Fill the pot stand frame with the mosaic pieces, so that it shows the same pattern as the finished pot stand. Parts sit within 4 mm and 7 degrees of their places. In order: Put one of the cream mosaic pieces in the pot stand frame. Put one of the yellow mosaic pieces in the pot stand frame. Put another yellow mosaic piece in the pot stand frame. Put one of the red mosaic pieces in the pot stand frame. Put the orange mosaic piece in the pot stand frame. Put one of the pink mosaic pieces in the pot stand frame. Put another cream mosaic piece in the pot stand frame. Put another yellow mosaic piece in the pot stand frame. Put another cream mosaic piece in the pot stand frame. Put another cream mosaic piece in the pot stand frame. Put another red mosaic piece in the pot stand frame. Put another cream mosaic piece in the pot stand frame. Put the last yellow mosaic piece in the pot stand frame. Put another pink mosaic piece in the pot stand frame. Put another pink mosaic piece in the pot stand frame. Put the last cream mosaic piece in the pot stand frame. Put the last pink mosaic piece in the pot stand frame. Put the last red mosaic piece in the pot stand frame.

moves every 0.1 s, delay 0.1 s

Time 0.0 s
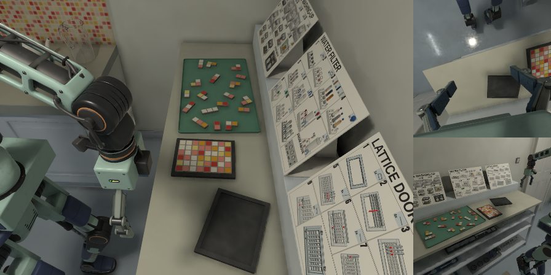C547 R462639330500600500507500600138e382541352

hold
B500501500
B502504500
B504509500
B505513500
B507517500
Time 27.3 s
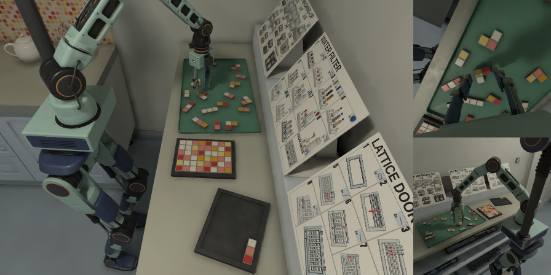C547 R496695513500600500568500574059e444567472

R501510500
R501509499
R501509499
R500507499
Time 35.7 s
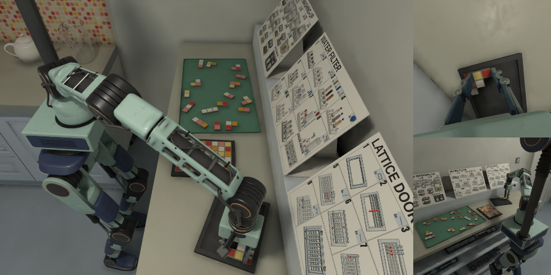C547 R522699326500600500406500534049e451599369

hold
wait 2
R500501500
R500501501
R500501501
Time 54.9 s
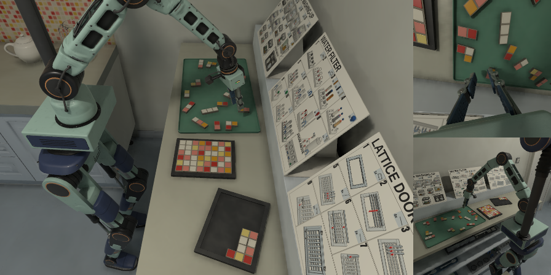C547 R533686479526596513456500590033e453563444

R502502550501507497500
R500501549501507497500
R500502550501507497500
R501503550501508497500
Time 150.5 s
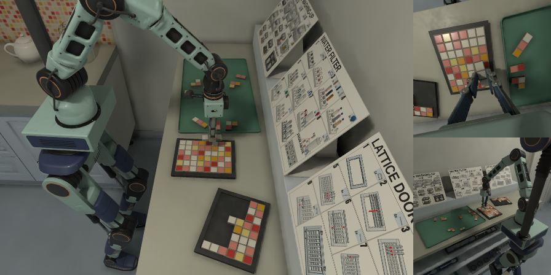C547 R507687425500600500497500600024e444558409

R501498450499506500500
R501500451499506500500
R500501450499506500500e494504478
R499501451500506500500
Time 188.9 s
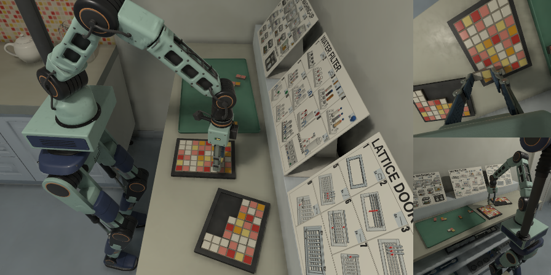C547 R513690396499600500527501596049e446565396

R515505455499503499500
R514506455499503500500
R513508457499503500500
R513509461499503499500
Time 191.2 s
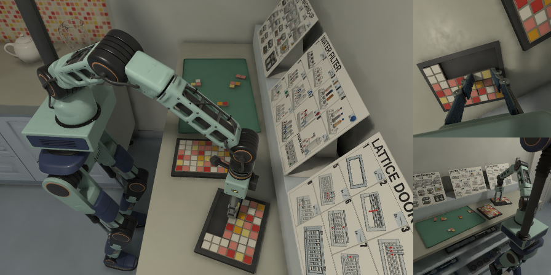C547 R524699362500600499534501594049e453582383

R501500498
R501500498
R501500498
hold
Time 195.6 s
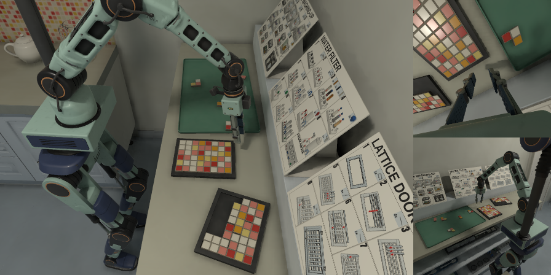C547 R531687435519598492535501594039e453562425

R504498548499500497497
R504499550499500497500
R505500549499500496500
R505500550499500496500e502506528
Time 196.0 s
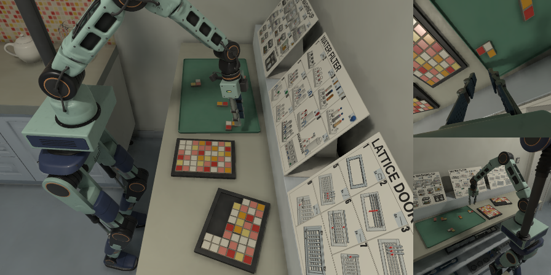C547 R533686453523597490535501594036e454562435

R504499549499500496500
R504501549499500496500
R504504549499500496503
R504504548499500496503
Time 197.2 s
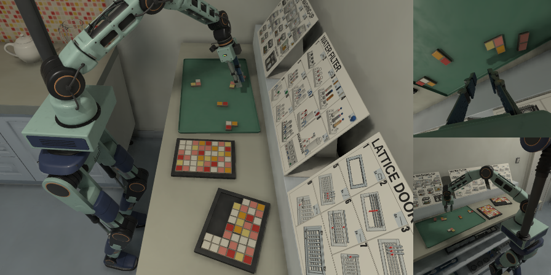C547 R539689518539591484536501593034e455583476

R504505546499499496500
R504506544500500496500
R504509540500500496500
R503510532
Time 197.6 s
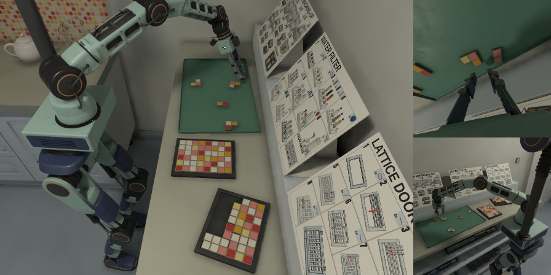C547 R541691540544588483536501593034e454605491

R502509525500499497500
R502507516
R501506510
R501504505500500499500
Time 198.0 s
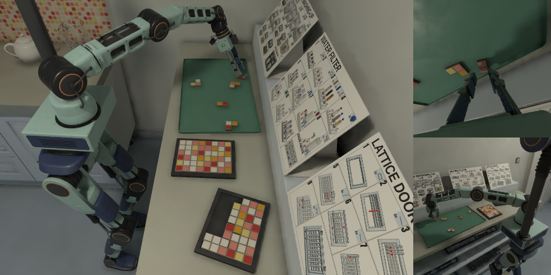C547 R542695549546587482535500594034e452619496

hold
hold
hold
hold
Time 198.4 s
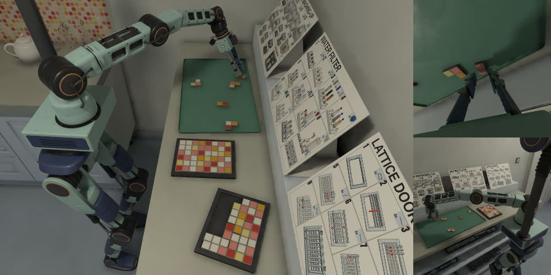C547 R542696550547586482535500594034e452621497

hold
R500502500
R500505500
R501508499
R501507499
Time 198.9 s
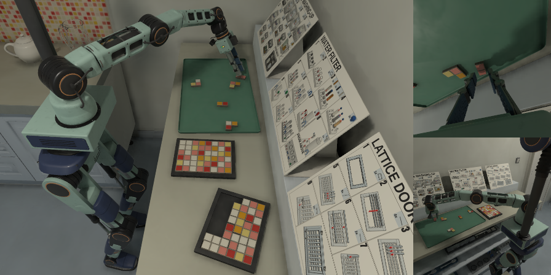C547 R542697550547586482535500594034e452622497

R501507499
R500506500
R500505500
R500503500
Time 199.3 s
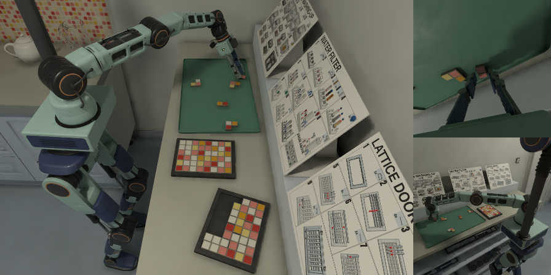C547 R542700550547586482535500594034e452624497

hold
hold
R500500500
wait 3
R500500501500500500482
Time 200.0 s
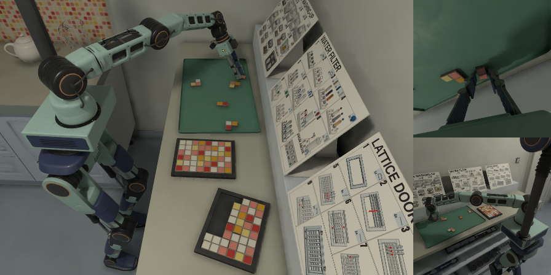C547 R542701550547586482535500594034e452625497

hold
hold
hold
hold
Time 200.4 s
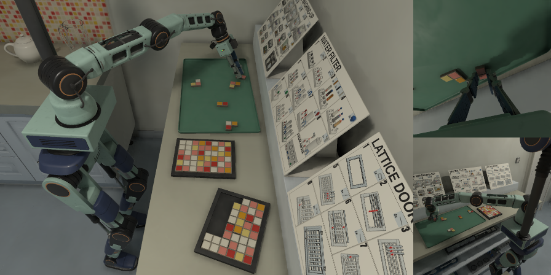C547 R542701550547586482535500594024e452625497

hold
R500500499
R500498499
R500496499
R500494500
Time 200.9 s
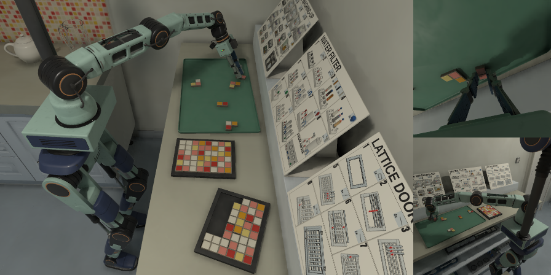C547 R542700550547586482535500594024e452624497

R500493500
R500492499
R499489493500502500500
R498485485500504500500
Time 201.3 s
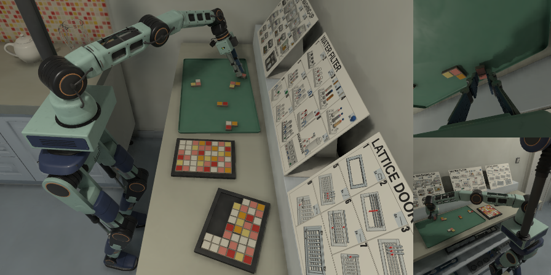C547 R542697549547586482536500593024e452622496

R496486472500507500500
R494489462500509501500
R493492456500510501500
R493494453499511501500
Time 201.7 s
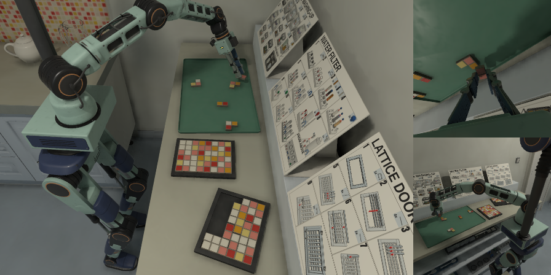C547 R540692536545586477546499589024e453603492

R493495453499511501500e501470482
R494494453499511501500
R494495452500511501500
R494496451500512500500
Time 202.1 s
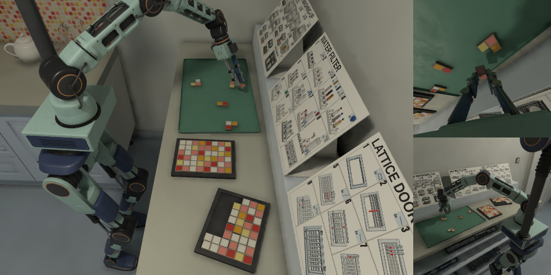C547 R537689515541586470559500581024e452588484

R493497451499512500500
R493497450499511501500
R494497452500511501500
R494498452500511501500
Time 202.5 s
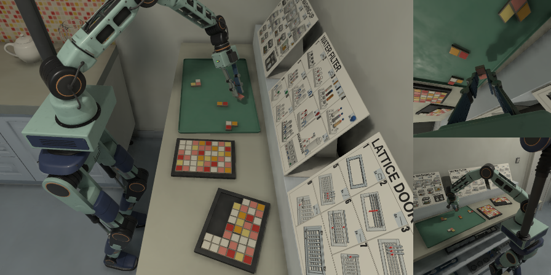C547 R534688491534587464573500568024e451577475

R493499452499511500500e501488482
R493499452499511500500
R493499451499512500500
R493499452500512501500
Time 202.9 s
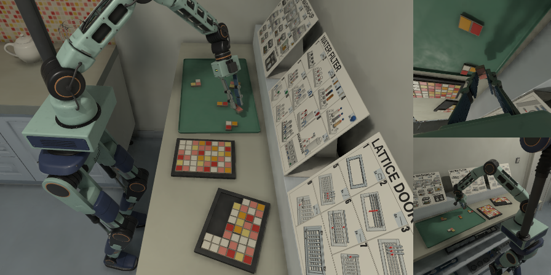C547 R531688470528586458584500555024e451571468

R493499453500511501500
R494499452500511500500
R495499452500511500500
R495499452499511500500
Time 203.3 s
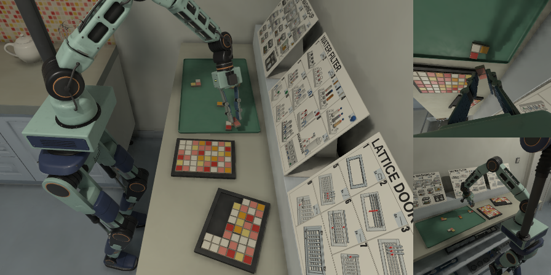C547 R528687449520587454592500540024e451568461

R494499451499511500500
R493499452500511500500
R493500451500511500500
R493501453500510500500
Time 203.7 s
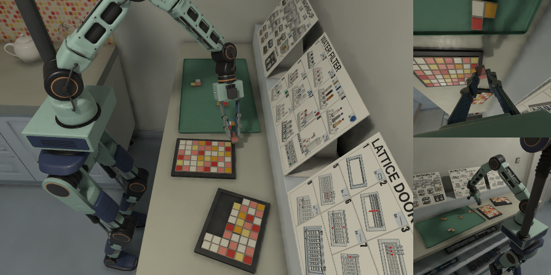C547 R525687430513587452597500526024e452566456

R493501454499511500500e507499480
R493500452499511500500
R493502452500511500500
R491503452500511500500
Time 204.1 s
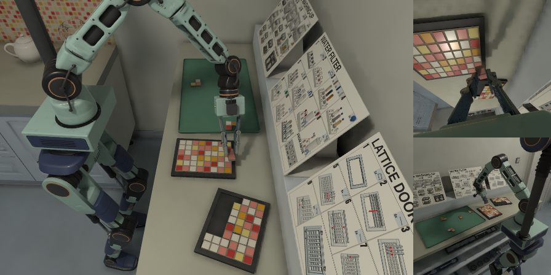C547 R522688407504586450600500508024e456566445

R491502454500511500500
R492501454500510500500
R493502454500510500500
R494504454500511500500
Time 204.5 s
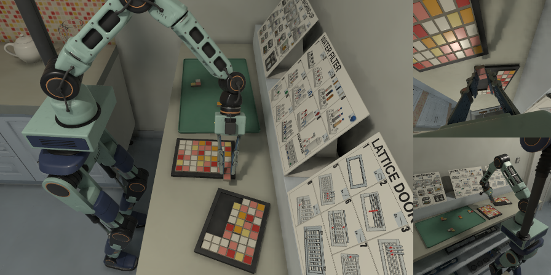C547 R518689386496587450600500491024e459568436

R494506454499511500500
R494508452499510500500
R496508457500509499500
R497508461500509500500
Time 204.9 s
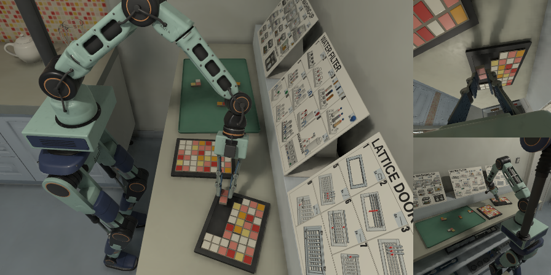C547 R516691369488586451597501477024e462572429

R498509469500507500500
R498509476499505500500
R498507486499503499500
R498506493
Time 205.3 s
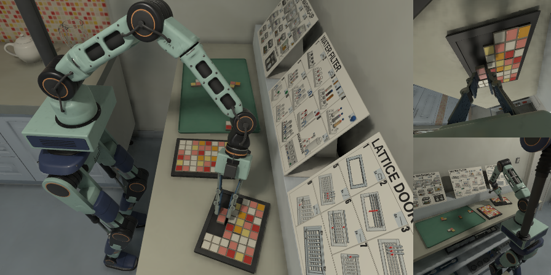C547 R515695356483586452595501468024e466578421

R499503497500501500500
hold
hold
hold
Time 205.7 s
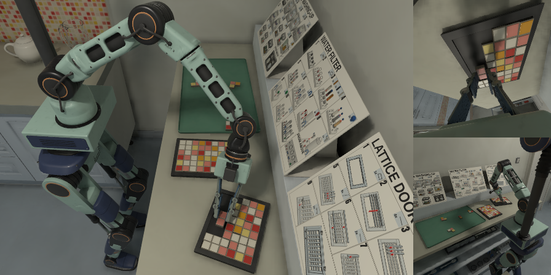C547 R514696355483586453594500466024e467579420

R501500500
R502501500
R502502499
R501502499
R500502500e499500496
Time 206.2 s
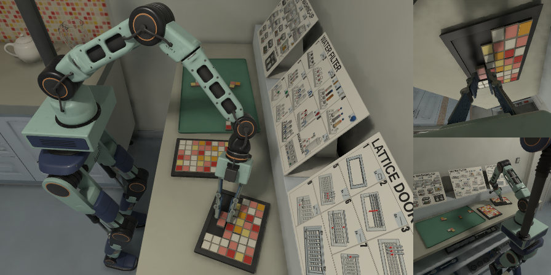C547 R515697355483586453594500466024e467580420

R500502501
R500502500
R500502500
R500502499
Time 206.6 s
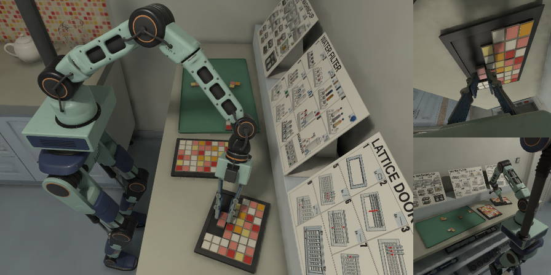C547 R515698355483586453594500467024e467580419

hold
R501500499
hold
R501500500
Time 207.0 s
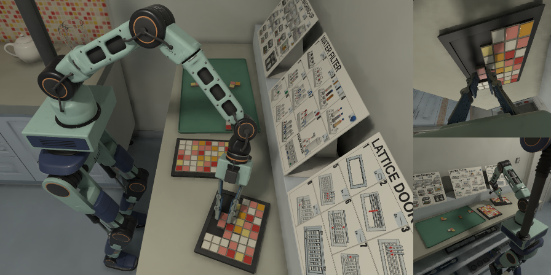C547 R515698355483586453594500467024e467581419

R501500499
hold
hold
hold
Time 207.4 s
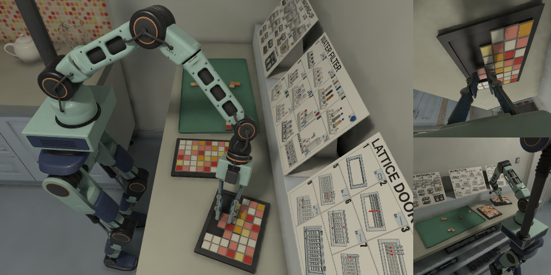C547 R515698354483586453594500467024e468581419

R500500500500500500514
R500500500500500500506
hold
hold
hold
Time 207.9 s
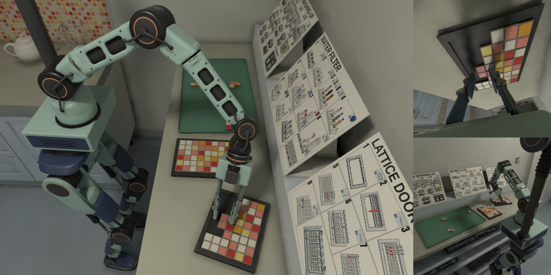C547 R515698354483586453594500467038e468581419

hold
hold
hold
hold
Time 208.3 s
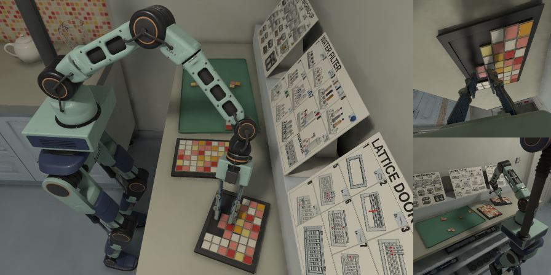C547 R515698354483586453594500467030e468581419

hold
R500499500
R500497500
R500495500
R500494500
R500494501
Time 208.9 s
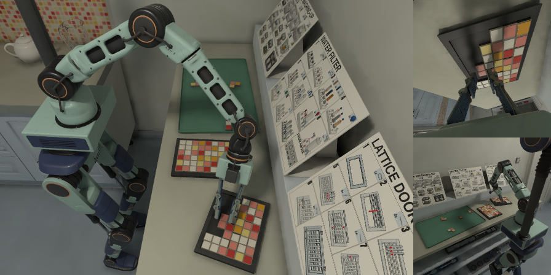C547 R516697354483586453594500467030e467580419

R500492502
R501488508501499500500
R502485516
R503486528502500499500
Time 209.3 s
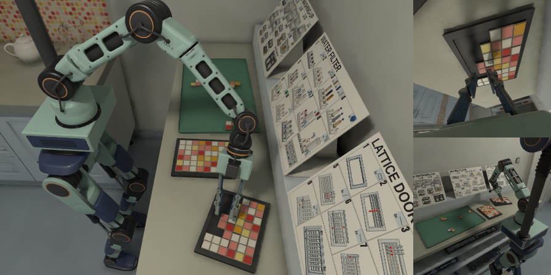C547 R516691358484587453595500467030e465576420

R505488538503500499504
R504491543504499499500
R505493545504499499496
R505494548504499499500
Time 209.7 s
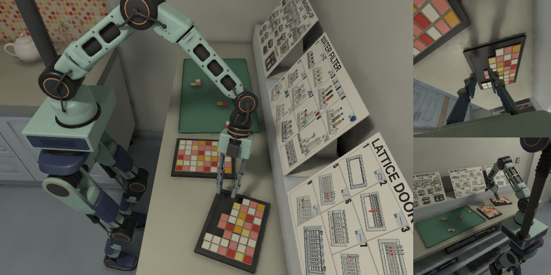C547 R518687373486589457595500468034e462572426

R504495550504499499500
R503496550504499499500
R503497548504499499500e495494510
R504498548505499499500
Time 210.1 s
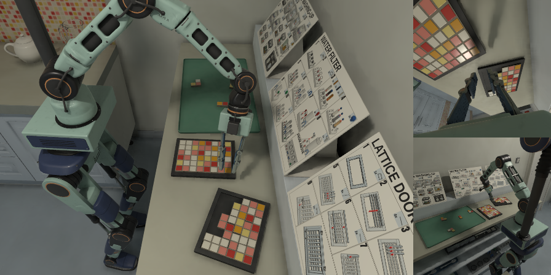C547 R519685395488592462595500470030e459568433

R504498548505499499505
R504499549504499499500
R504499548504499499497
R504499546505499500500
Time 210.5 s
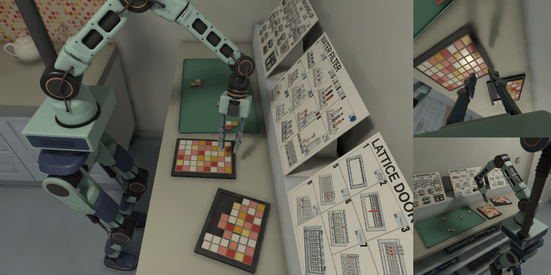C547 R522685418491594468596500472034e457566440

R504499546505499500500
R505500547504499499500
R505500547504499499500
R505501548504499499500
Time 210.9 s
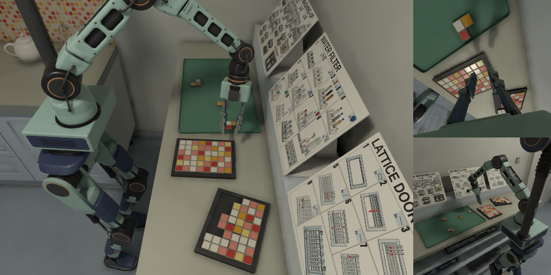C547 R524684439492596474596501473032e457568447

R504502549505499499500
R503503548505499499500
R501503546504499499500
R502503548504499498500e502507512
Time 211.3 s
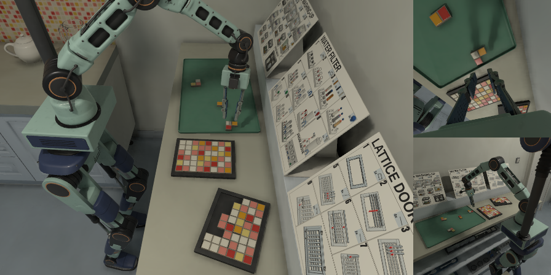C547 R525685457494598479597501474032e457570451

R503503548504499498500
R505504547505499499500
R506504547505498499500
R505505548505499499500
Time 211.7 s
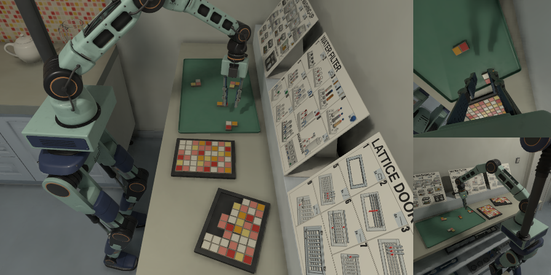C547 R527687481496599486597501477032e459576459

R504505548504499499500
R506504548504499499500
R506502547505499499500
R506503547505499498500
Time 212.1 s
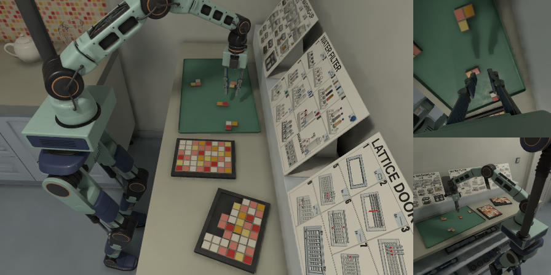C547 R529688499497600491597501478032e461582466

R504505543504499498500
R503506542504498499500
R504505538504499499500
R503506531504499499500
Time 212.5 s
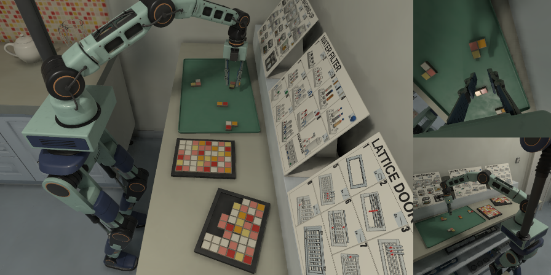C547 R531690520499600497598501480032e462595475

R501508524
R501509515
R501508508501500500500
R501504503
